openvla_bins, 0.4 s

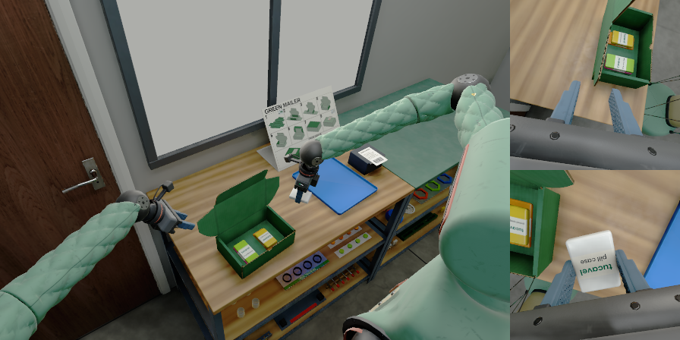R 174 92 1224, -9 71 69, 42 -60 68, 54. L -216 163 1024, 52 32 79, 61 51 -61, 40. Base. Camera 1022, 0 -75 -66

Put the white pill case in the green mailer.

62 169 84 129 158 154 101 127 128 128 128 128 128 94 128 128 128
